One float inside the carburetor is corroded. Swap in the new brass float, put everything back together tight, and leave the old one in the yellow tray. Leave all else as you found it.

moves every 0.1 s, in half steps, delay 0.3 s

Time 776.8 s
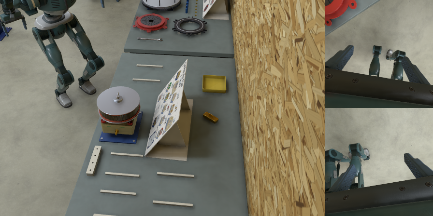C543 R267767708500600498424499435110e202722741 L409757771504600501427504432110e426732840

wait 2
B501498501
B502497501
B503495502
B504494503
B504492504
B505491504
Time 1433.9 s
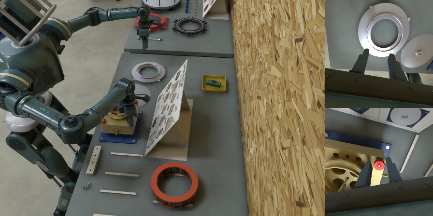C543 R459776516502600499536499407032e417719455 L474768652501599486490486401044e399724675

hold
hold
R500500500500500500468
hold
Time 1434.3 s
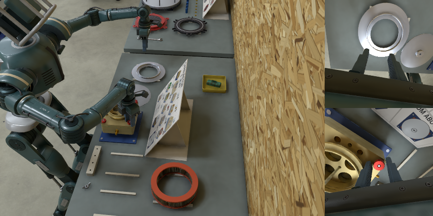C543 R459776516502600500562498422032e417719455 L474768652501599486490486401044e399724675

hold
hold
R500500500500502500500
R500500500500512500500
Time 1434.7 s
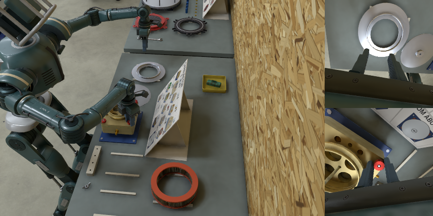C543 R459776516502600500562499422024e417719455 L474768652501599486490486401044e399724675

R500500500500524500500
R500500500500548500500
R500500500500570500500
R500500500500588500500
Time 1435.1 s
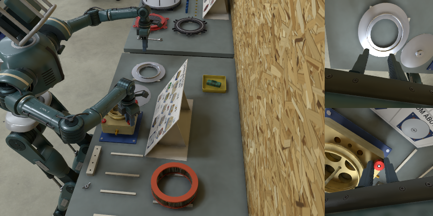C543 R459776516502600500559499419023e417719455 L474768652501599486490486401044e399724675

R500500500500600500500
R498500502500604500500
R498500502500604500500
R498500502500604500500
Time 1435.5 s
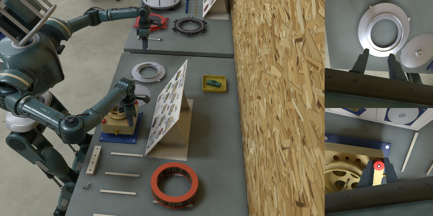C543 R459776516502600499513498401023e417720455 L474768652501599486490486401044e399724675

R498500504500604500500
R498500504500604500500
R500500504502604500500
R501500506502604500500
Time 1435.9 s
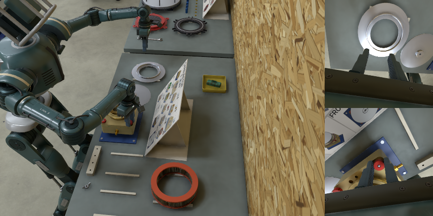C543 R459776517500600498438499421023e417721455 L474768652501599486490486401044e399724675

R501500506502604500500
R503500506502604500500
R503500506500604500500
R503500506500606500500
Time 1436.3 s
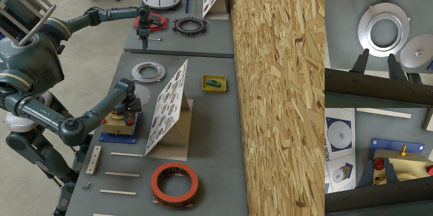C543 R459776517499600498401498490023e416723455 L474768652501599486490486401044e399724675

R505500505502604498500
R505500505502604498500
R505500505500604498500
R506500503500606498500
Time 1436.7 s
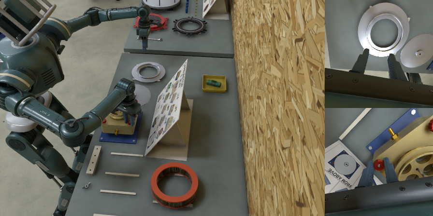C543 R460776517497600500430498572023e416725455 L474768652501599486490486401044e399724675

R506500503500606498500
R506500503500604496500
R506500501500604496500
R506500501500606498500e500502502
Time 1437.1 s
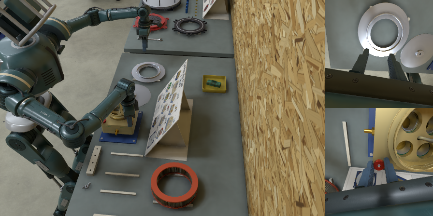C543 R460776516498600501493499600023e416727456 L474767652501599486490486401044e399724675

R506498501500606498500
R506498499500604498500
R504498500500602500500
R504498500500594500500
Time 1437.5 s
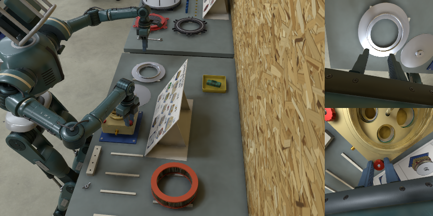C543 R460776516500600502567499574023e416729456 L474768652501599486490486401044e399724675

R504498500500582500500
R504498498500558500500
R502498498500536500514
R502498498500516500508
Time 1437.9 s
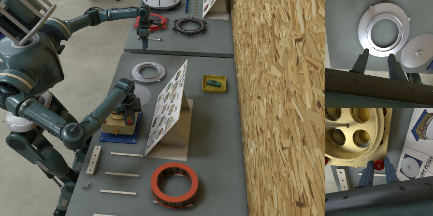C543 R460776516501600502600499507023e415731457 L474768652501599486490486401044e399724675

hold
R500500500
hold
hold
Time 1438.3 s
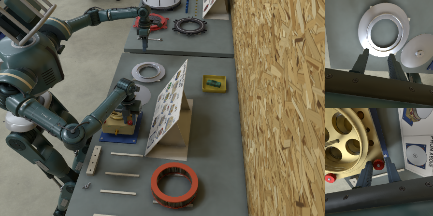C543 R460776516502600501597499477031e415732457 L474768652501599486490486401044e399724675

hold
R500502500
R500502500500490500500
R500500500500474500500
R500500500500452500500
R500500500500430500500
R500500500500412500500
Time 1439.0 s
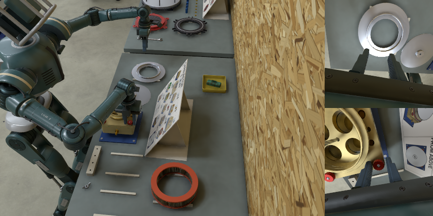C543 R460776516501600501598499483031e415732457 L474768652501599486490486401044e399724675

R502500500500402500500
R502500500500398498500
R500500500500394498500
R498500500500394500500
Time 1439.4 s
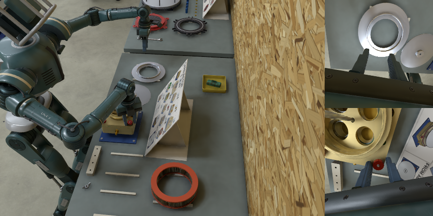C543 R460776516500600502592499539031e415730457 L474768652501599486490486401044e399724675

R500498500500396500500
R500500500500396500500
R500500500500396500500
R500500500500396500500
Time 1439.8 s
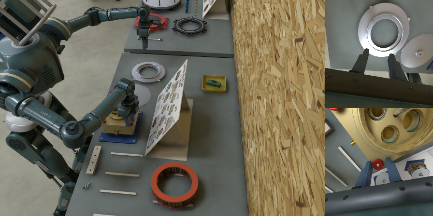C543 R461776516500600502536499593031e416727456 L474768652501599486490486401044e399724675

R500500498500396500500
R500500500500396500500
R500500500500396500500
R500500500500396500500
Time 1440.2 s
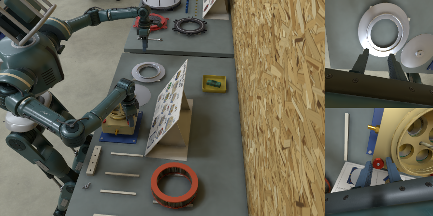C543 R461776517498600501458499591031e416725456 L474768652501599486490486401044e399724675

R500500500500394500500
R500500500500394500500
R500500500500396500500
R500500500500396500500
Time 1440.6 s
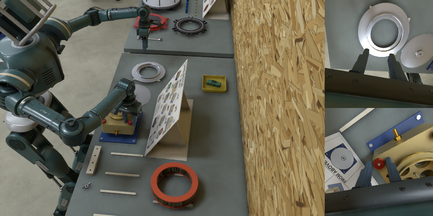C543 R460776517499600499406499533031e416723455 L474768652501599486490486401044e399724675

R500500500500396500500
R500500500500396500500
R500500500500396500500
R500500500500394500500
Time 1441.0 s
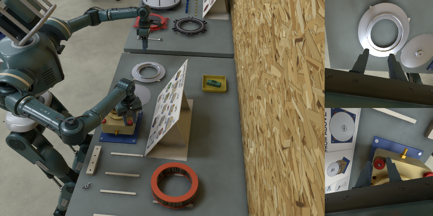C543 R459776517500600498416499446031e417721455 L474768652501599486490486401044e399724675

R500500500500396500500
R500498500500396500500
R500498500500396500500
R500500500498406500500
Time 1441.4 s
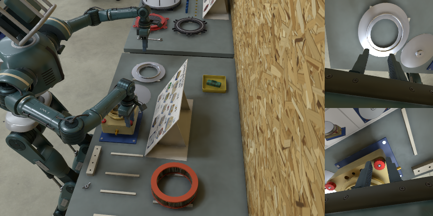C543 R459776517501600499471499404031e417720455 L474768652501599486490486401044e399724675

R500502500498420500500
R500500500500444500500
R500500500500466500500
R500500500500484500500
